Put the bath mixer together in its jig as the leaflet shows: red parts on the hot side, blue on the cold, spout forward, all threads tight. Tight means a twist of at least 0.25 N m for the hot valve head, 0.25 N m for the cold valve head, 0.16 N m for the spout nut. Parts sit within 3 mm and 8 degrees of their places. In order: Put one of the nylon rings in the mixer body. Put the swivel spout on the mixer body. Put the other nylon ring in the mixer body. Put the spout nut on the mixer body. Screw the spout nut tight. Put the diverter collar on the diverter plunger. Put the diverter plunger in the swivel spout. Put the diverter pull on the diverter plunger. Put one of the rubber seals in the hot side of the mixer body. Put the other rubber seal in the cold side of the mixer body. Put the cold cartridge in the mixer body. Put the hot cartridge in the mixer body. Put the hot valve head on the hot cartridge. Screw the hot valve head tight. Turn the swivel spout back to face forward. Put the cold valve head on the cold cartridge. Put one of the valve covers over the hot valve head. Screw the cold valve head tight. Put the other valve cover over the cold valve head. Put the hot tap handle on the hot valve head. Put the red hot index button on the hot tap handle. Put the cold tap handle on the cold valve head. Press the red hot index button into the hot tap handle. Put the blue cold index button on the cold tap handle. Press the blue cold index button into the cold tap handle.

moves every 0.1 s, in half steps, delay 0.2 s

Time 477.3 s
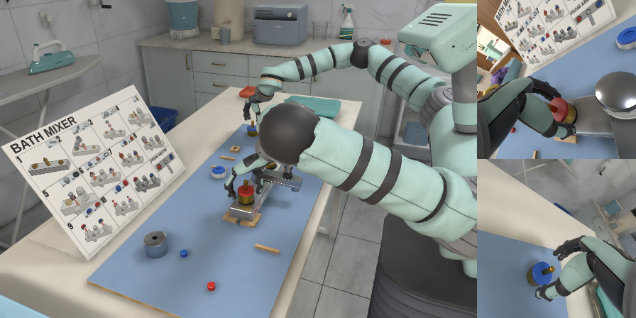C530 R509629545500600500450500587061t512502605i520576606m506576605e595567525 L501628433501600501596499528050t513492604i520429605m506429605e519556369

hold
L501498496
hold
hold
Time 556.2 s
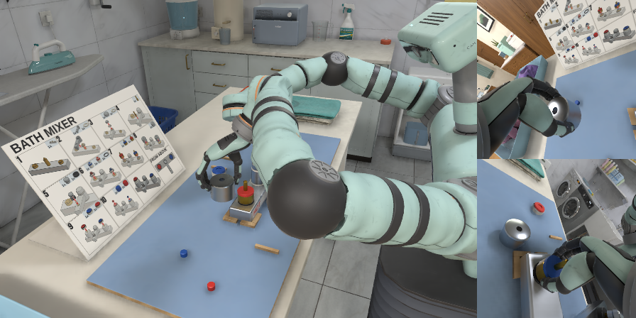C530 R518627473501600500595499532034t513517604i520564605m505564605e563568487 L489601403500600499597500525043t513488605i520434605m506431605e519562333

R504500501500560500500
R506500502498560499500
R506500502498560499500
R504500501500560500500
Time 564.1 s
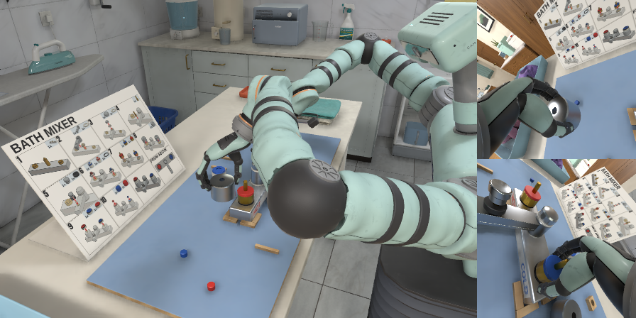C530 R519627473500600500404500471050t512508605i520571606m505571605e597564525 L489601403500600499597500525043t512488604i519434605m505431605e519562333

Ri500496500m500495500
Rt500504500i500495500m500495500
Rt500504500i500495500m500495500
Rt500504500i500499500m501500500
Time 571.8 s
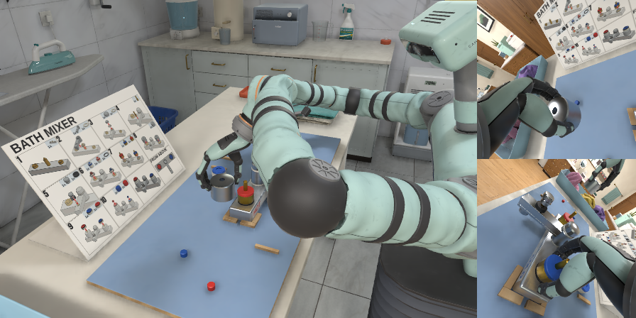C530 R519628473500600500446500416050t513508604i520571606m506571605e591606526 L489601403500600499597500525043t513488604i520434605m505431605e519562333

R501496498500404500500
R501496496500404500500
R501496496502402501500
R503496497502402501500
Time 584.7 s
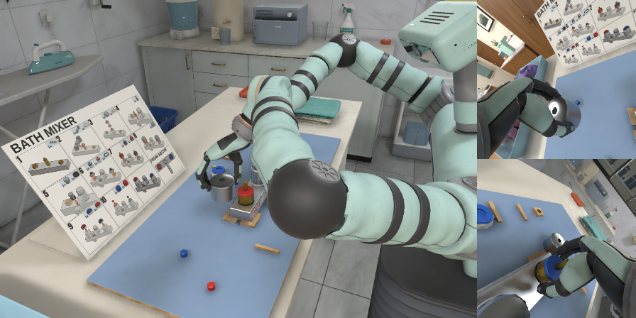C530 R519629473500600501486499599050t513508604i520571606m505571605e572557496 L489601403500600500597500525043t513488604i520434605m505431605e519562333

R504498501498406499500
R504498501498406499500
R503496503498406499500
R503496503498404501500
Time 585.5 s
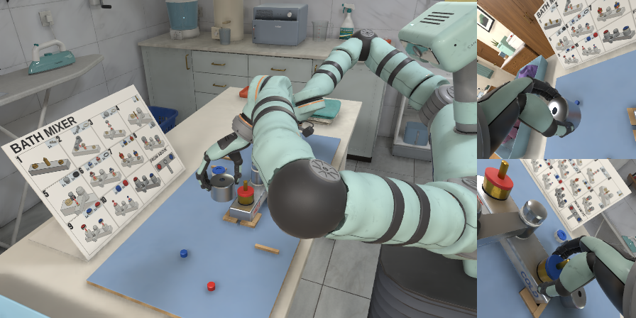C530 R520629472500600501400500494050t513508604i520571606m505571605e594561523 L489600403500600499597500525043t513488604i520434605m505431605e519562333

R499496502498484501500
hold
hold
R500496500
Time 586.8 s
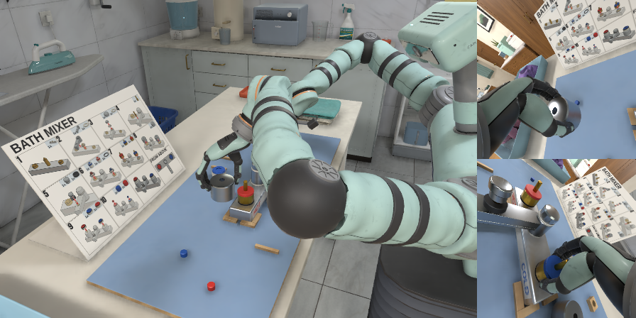C530 R519628473500600500404500471037t513514605i520565606m505564606e596563525 L489601403500600499597500525043t513488604i520434605m506431605e519562333

Rt503529490i499485496m500486495
Rt503528491
Rt503529491i498484497m500485496
hold
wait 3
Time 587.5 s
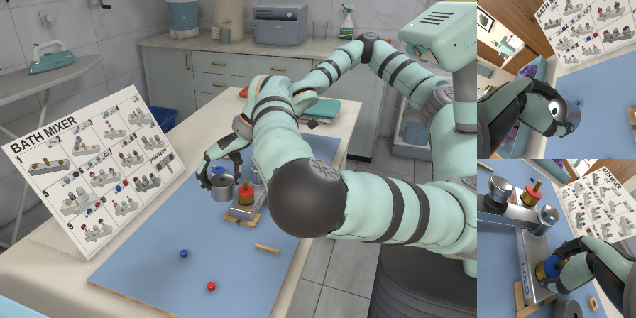C530 R519628473500600500404500471034t513517604i520563605m505562605e596563525 L489601403500600499597500525043t512489605i519434605m506431605e519562333

R502494499
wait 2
R503494497500526500500 Lt502483497
R503494497500554500500
R503496497500562500500
R501496496500564500500
R501496496500564500500
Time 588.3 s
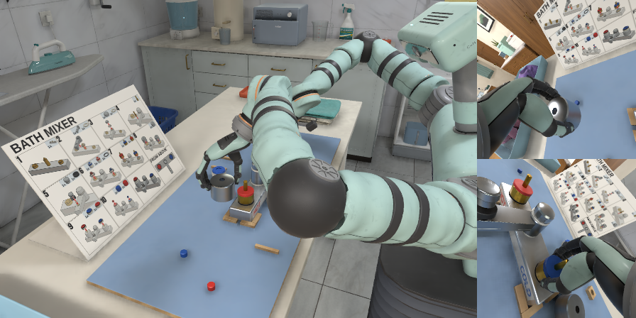C530 R519628473500600500400500497034t512517604i520563605m505563605e593561522 L489601403500600499597500525043t513488604i519434605m506431605e519562333

R501496496502564501500
R501496496502564501500
R501496496500564500500
R501496496500564500500
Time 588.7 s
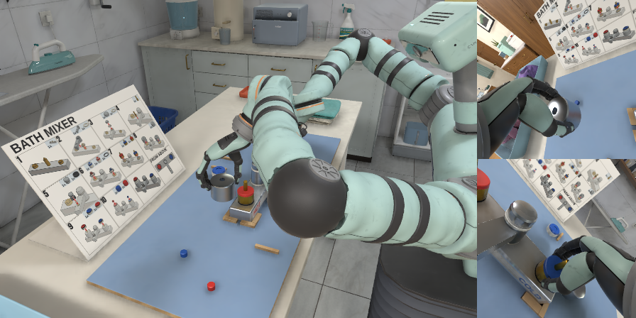C530 R518628473500600500408500538034t511516604i520563605m505562605e588559516 L489600403500600499597500525043t513488604i519434605m506431605e519562333

R501496496502564501500t506529490
R501496496502564499500
R501496498501564498500
R501496498500564500500
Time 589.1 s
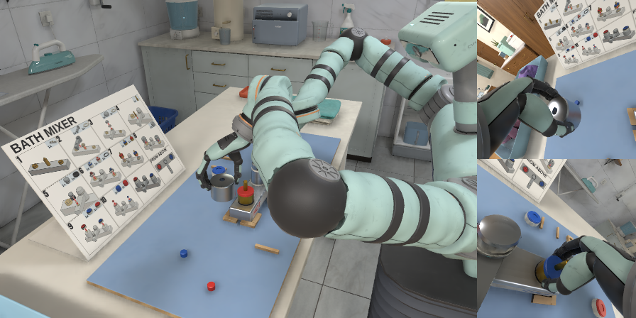C530 R518628473499600500437500577034t511517604i520563605m505563605e579556507 L489601403500600499597500525043t513488604i519434605m506431605e519562333

R501496498500560500500
R501496498500536500500
R501496498500512500500
Rt507529490i498484496
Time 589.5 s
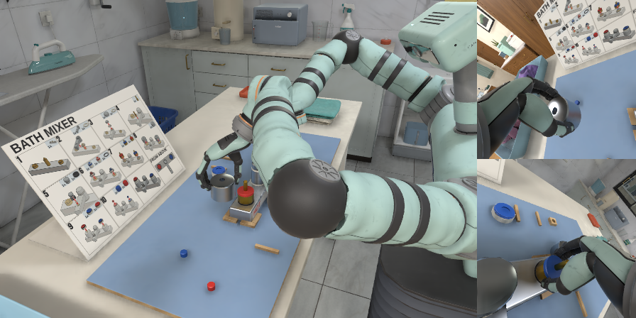C530 R518628473500600500479500598034t512517604i520563605m505563605e573556498 L489601403500600499597500525043t513488604i519434605m506431605e519562333

hold
R501496498500502500500
R499496498500516500500
R499496498500530500500
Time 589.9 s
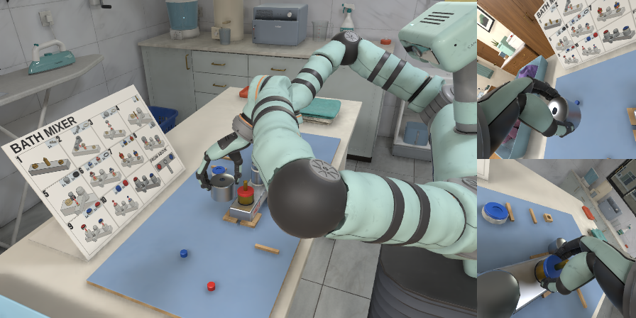C530 R519628473500600500485500599034t513517604i520563605m505562605e572557497 L489600403500600499597500525043t513488604i519434605m506431605e519562333

R499496498500534500500
R499496498500532500500
R499496498499520502500
R499496498499508502500
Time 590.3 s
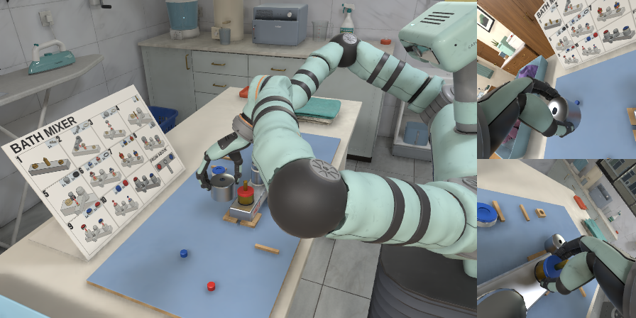C530 R518628473501600500503500600034t513517604i520563605m505563605e570557494 L489600403500600499597500525043t513488604i519434605m506431605e519562333

hold
R499496498500500500500
R499496498500502500500
R499496498500514500500
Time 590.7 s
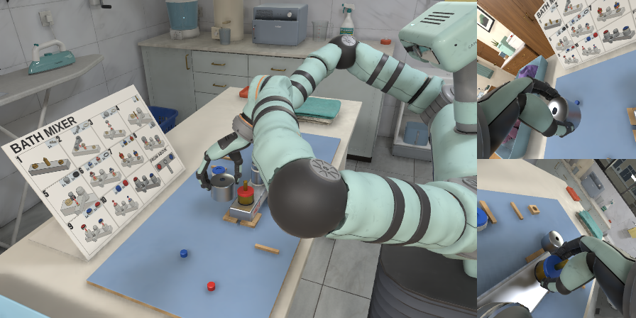C530 R518628473500600500513500599034t513517604i520563605m505563605e569558492 L489600403500600499597500525043t513488604i519434605m506431605e519562333

R499496498500528500500
R499496498500536500500
R498496499499534502500
R498496499499520502500
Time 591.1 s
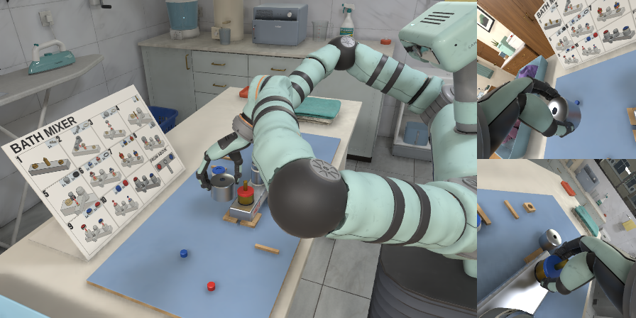C530 R518628473501600500524499597034t513517604i520564606m505563605e568559491 L489600403500600499597500525043t513488604i519434605m506431605e519562333

hold
R498496499500502500500
hold
hold
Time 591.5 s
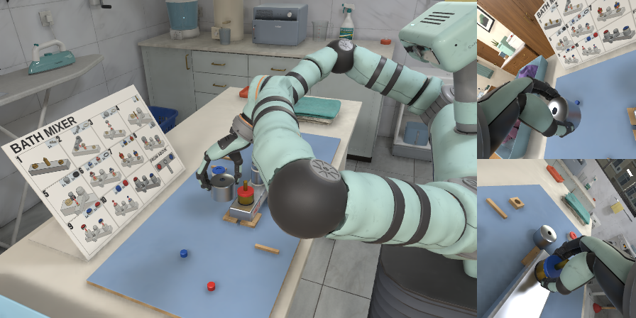C530 R518628473500600500539500592033t513517604i520564606m505563606e567560489 L489600403500600499597500525043t513488604i519434605m506431605e519562333

R500496500500514500500 Li500507499m499509498
R500496500500530500500
R498496499499536502500
R498496499499534502500
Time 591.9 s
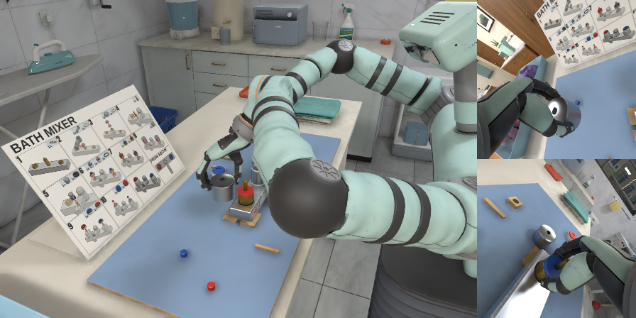C530 R518628473501600500543499590033t513517604i520564606m505563606e566560488 L489600403500600499597500525043t513488604i520434605m506431605e519562333

R498496499500522500500
hold
hold
R500496500499516502500t508528491m500484494
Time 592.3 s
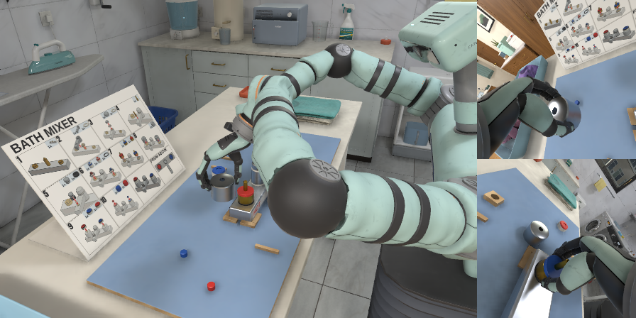C530 R518628473501600500563499578033t512517604i520564606m505563606e565562486 L489600403500600499597500525043t513488604i520434605m505431605e519562333

R500496500499530502500
R500496500500536500500
R500496500500534500500
R500496500499522502500
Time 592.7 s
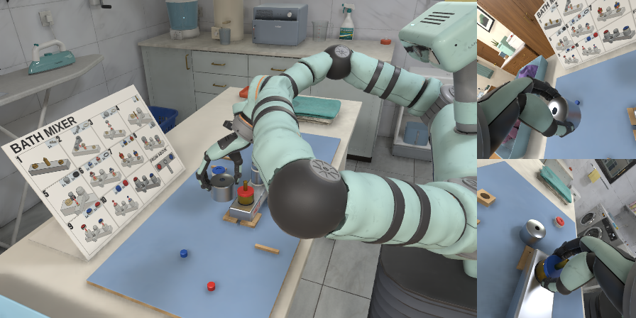C530 R518628473501600500574499568033t512517604i521564606m505563605e564564486 L489600403500600499597500525043t513488604i520434605m505431605e519562333

Rt510528490
hold
hold
R500496500500518500500
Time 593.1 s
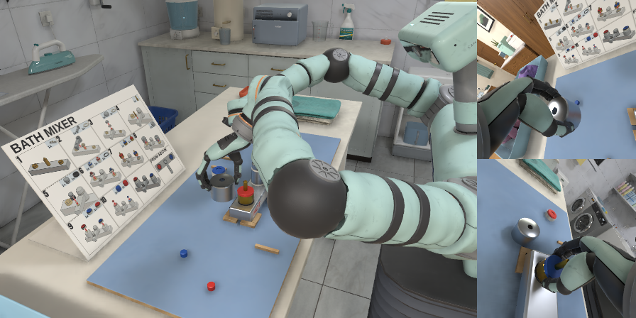C530 R518628473500600500582500558033t511518604i521564606m506564605e563565486 L489600403500600499597500525043t513488604i520434605m505431605e519562333

R500496500500532500500
R502496501500538500500t511528490
R502496501499536502500
R502496501499522502500t513528490i496483495m498483494 Lt500484497
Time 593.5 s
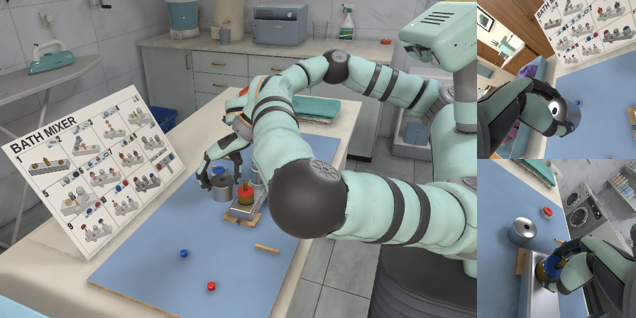C530 R518628473501600501588499548033t510518604i521564606m506564605e563566485 L489600403500600499597500525043t513488604i520434605m505431605e519562333

R502496501
hold
R502496501500504500500t515528490i497483496
hold
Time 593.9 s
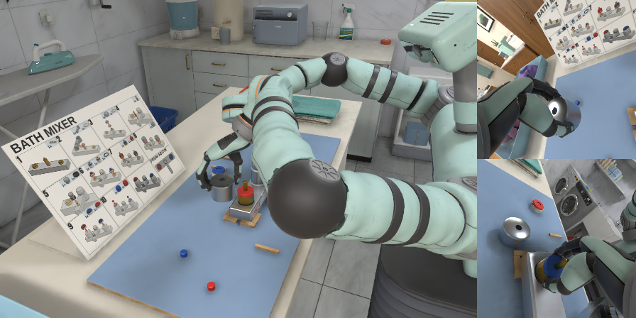C530 R518629473500600501594499534033t509518604i520563605m505564605e563568486 L489601403500600499597500525043t513488604i520434605m505431605e519562333

Rt516530489i497482496m500483494
R502496501498512501500t516532488i497481495m500482494
R501496502499520502500
R501496502500522500500t515532487i497480495m499482493
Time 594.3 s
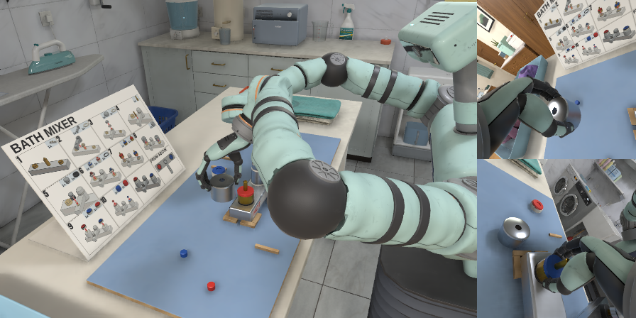C530 R518628472501600501594499534033t510518604i520564605m505563605e562568486 L489601403500600499597500525043t512488604i520434605m505431605e519562333

R501496502500520500500
R501496502500514500500
hold
hold
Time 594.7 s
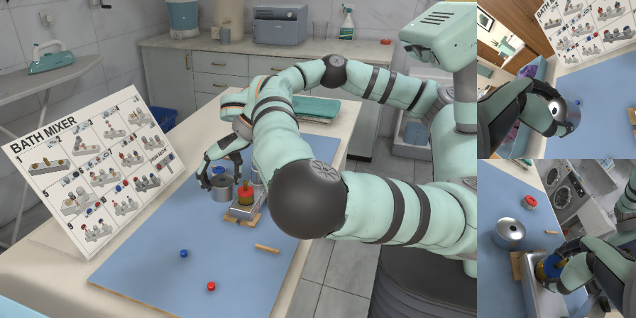C530 R518628472501600500597499522033t510518604i520564605m505563605e562569487 L489601403500600499597500525043t512488604i520434605m505431605e519562333

R501496502499512502500t517532487
R501496502499520502500
R501496502500522500500
R501496504500522500500
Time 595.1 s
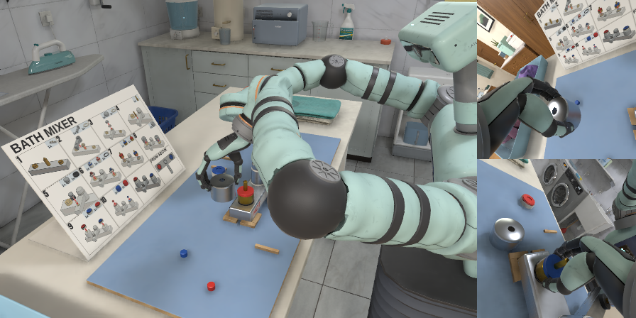C530 R518628472501600500598499518033t510518604i520564605m505564605e562570487 L489601403500600499597500525043t512488604i520434605m505431605e519562333

Rt518532486i496479494m500483494
R503496505499508502500
hold
Rm500487495
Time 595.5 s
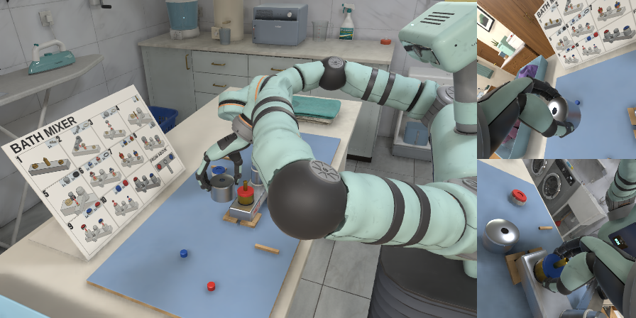C530 R518628472501600500600499507032t511518604i520565606m504561604e562571488 L489601402500600500597500525043t512488604i520434605m505431605e519562333

R501496511
hold
hold
Rt513530489i498479495m500488496
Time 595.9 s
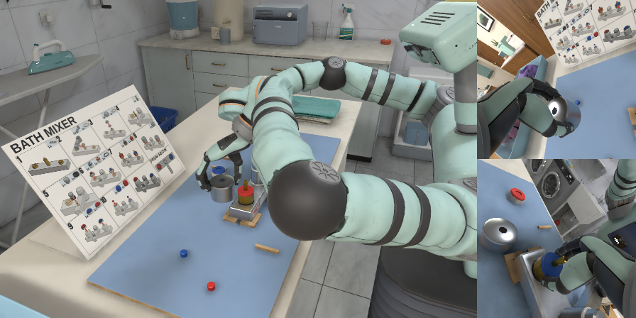C530 R518628471501600500600499507031t513519604i519565605m504560604e562571488 L489601402500600500597500525043t512488604i520434605m505431605e519562333

Rt508515496i499490498m500494498
Rt501500500i500501500m501500500
Rt501499500m500501500
Rt502498500i500501500m500501500
R503498505t501499500i500501500m500501500
Rt500497500i500502500m500501500
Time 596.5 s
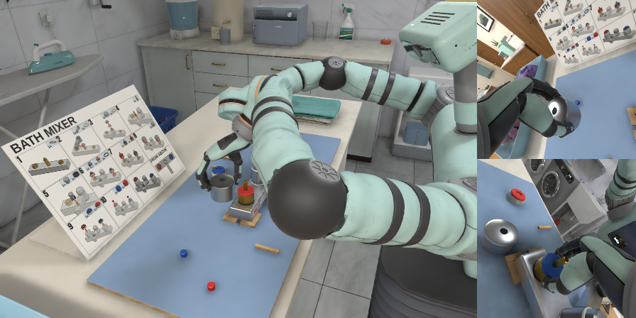C530 R518628472501600500600499505036t512516604i519567606m503563605e562571488 L489601403500600499597500525043t512488604i520434605m505431605e519562333

Rt500490500i500508500m501508500
Rt500489500i501511500m502512500
Ri501507500m503511500
Ri500501500m501503500
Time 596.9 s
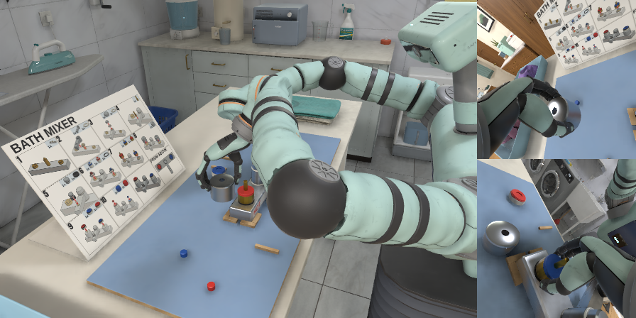C530 R518628473500600500600500505043t513513604i519571606m503567605e562571488 L489601403500600499597500525043t512488604i520434605m505431605e519562333

Rt500499500i500497500
Ri500496500m500497500 Lt502484498
hold
Rm500499500
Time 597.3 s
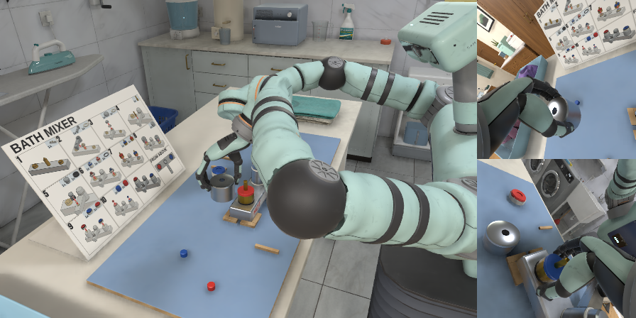C530 R518628473500600500600500505057t513505604i520575606m505574605e562571488 L489601403500600499597500525043t512488604i520434605m505431605e519562333

hold
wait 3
R506498502
hold
hold
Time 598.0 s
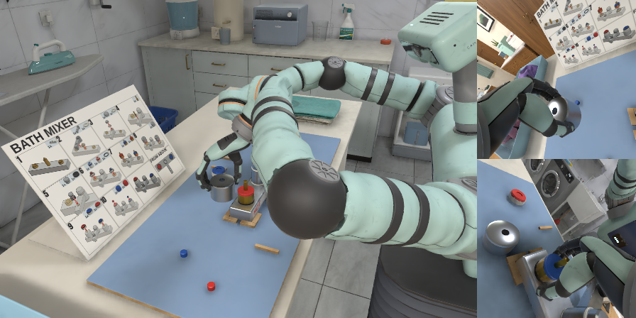C530 R518628473500600500600500505056t513505604i520574606m505574605e563571489 L489601403500600499597500525043t513489604i520434605m505432605e519562333

R504496499m500501500
R504482499t500499500i500501500 Lt500483497
R506466502t500497500i500502500m500503500
R506460508i500503500
R505462520500498500500
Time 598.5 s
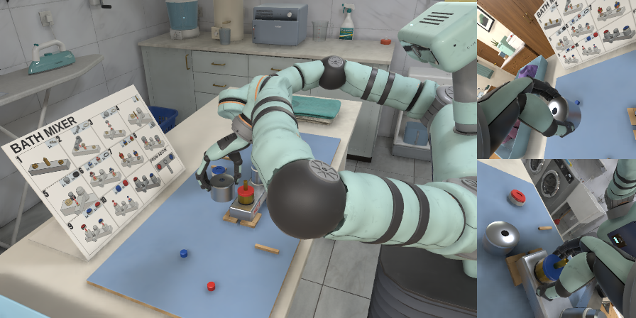C530 R518626473500600500600500505057t513505604i520574606m505574605e563569488 L489601403500600499597500525043t513488604i520434605m505432605e519562333

R501466538500486500500t500495500i500505499m500505500
R501474554500476500500t500497500i500502499m500502500
R502488565500474500500t500496500i500503500m500504500
R503498568500476500500t500498500m500502500
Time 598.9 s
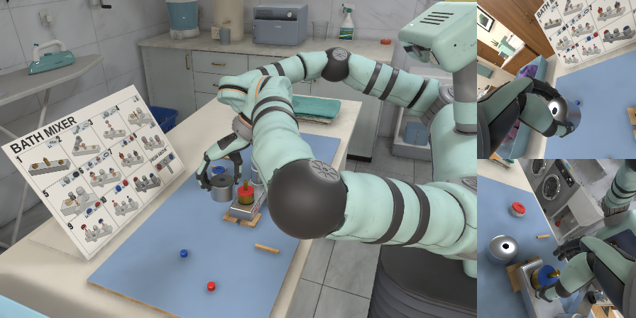C530 R518619479500600500599500512066t512500604i520579605m505579605e565563487 L489601403500600499597500525043t513488604i520434605m505432605e519562333

R503508561502476501500t500498500i500502500m500502500
R504516551502478501500i500501500
R504522535e499526518
R505528520500496500500
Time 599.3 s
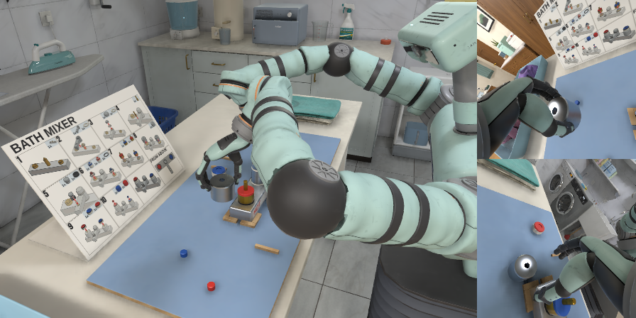C530 R517619492501600500596500529071t512497604i520581605m505581605e566562490 L489601403500600499597500525043t513488604i520434605m505432605e519562333

R505532510
R505534504
R504518501
R504504499
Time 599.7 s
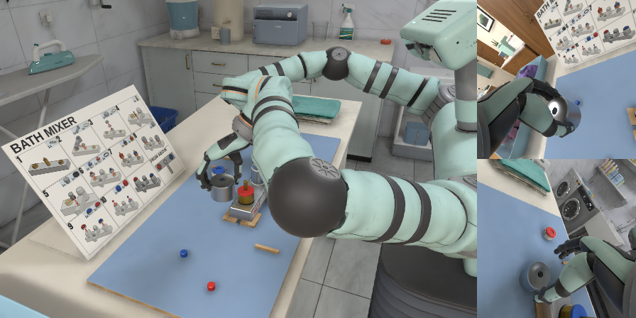C530 R517625497501600500594499534072t512497604i520582605m505581605e566567494 L489601403500600499597500525043t513488604i520434605m505432605e519561333

hold
hold
R504510499t500503500i500497500m500498500
R502526499t500505501i500498500
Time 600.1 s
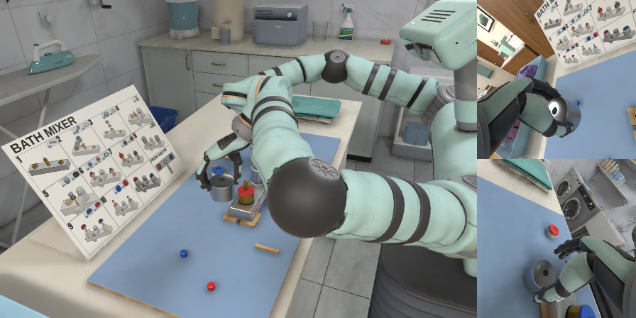C530 R517628497501600500594499534072t512497604i520582605m505581605e566568495 L489601403500600499597500525043t513488604i520434605m505432605e519561333

R502530499t500503500i500498500m500498500
R504528499t500503500i500499500
R504514499t500508501i500496501m500496500
R504502499t500501500i500499500m500499500
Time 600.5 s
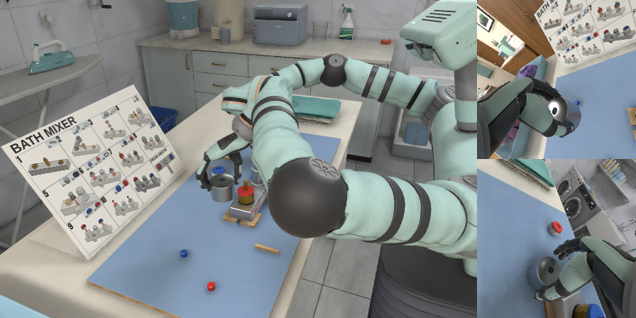C530 R517633497501600500594499534066t513501605i520579605m505579605e565572495 L489601403500600499597500525043t513488604i520434605m505432605e519561333

Rt500506500i500496500m500496500
Rt500499499i500500499m500498500
Rt500502500i500496500m500495500
Rt500503500i500495500m500495500
Rt500504500i500495500m500495500
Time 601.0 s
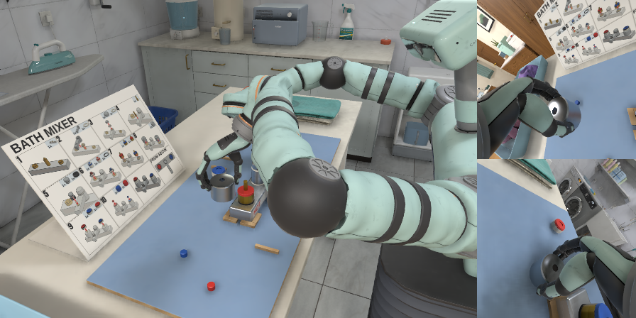C530 R517635497501600500594499534056t513506605i520575605m505575605e565573495 L489601403500600499597500525043t513488604i520434605m505432605e519561333

Rt500504500i500495500m500495500
Rt500504500i500495500m500495500
Rt500499500i500495500m501500500
Rt500503500i500499500m500499500
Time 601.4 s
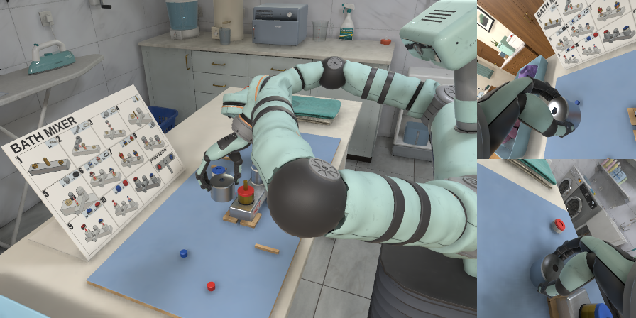C530 R517635497501600500594499534047t513509605i520569605m505569605e565573495 L489601403500600499597500525043t513488604i520434605m505432605e519561333

Rt501511499i500497500m500496499
Rt501518497i499494499m500492498
Ri499493499
Rt501517497i499491499m500490498
hold
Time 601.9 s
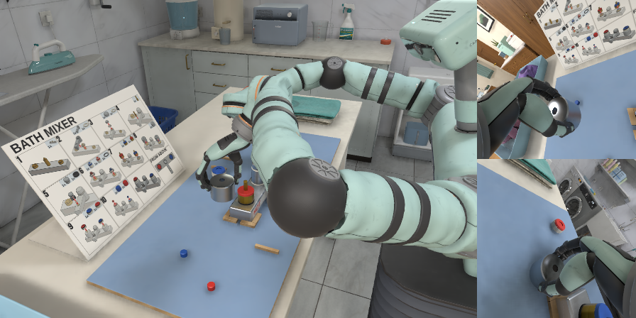C530 R517635497501600500594499534045t513511604i520569605m505569605e565573495 L489601403500600499597500525043t513488604i520434605m505432605e519561333

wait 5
R504468499
R504440499
R505432497
R506434495
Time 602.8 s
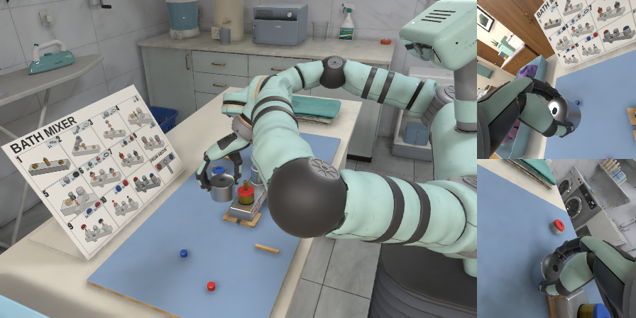C530 R517633497501600500594499534044t513511604i520568605m506568605e566571495 L489601403500600499597500525043t513488604i520434605m505432605e519561333

R504440493
R503444488
R504450478
R507458469
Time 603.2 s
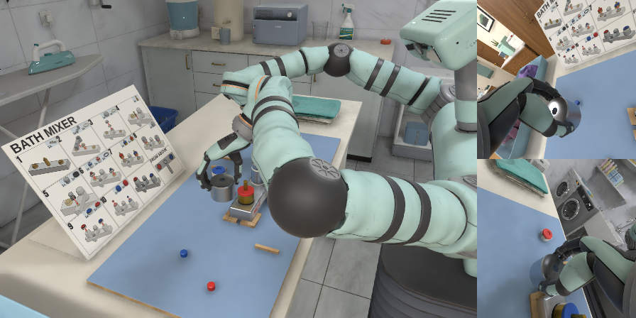C530 R517619496500600500594500534044t513511604i520568605m506568605e567562492 L489601403500600499597500525043t513488604i520434605m505432605e519561333

R509470457
R510480445
R508492438
R507502440500500500500 Lt499484497
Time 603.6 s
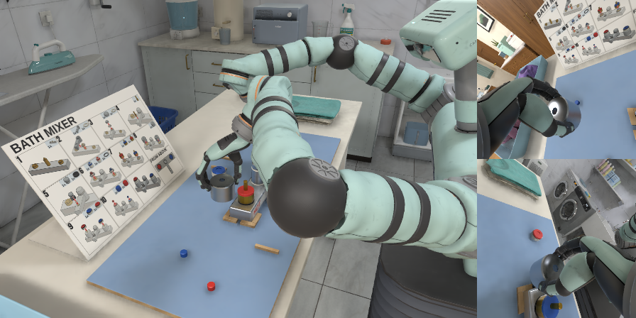C530 R517610489500600500594500534044t513511604i520568605m506568605e568556487 L489601403500600499597500525043t513488604i520434605m505432605e519561333

R506510452
R506516466
R508520479
R507520490 Lt502483498
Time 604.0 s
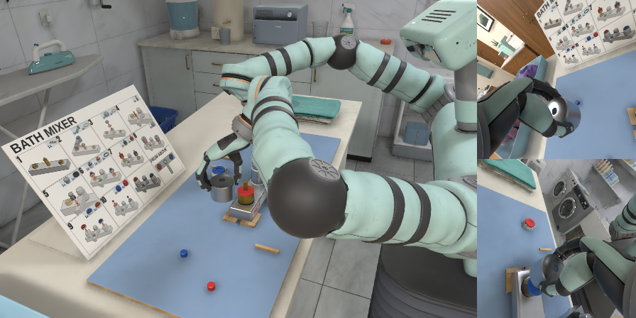C530 R518610476500600501594499534044t513511604i520568605m506568605e566556483 L489601403500600499597500525043t512489604i520434605m505432605e519561333

R505520497
R504518501
R504510501
Rt500517497
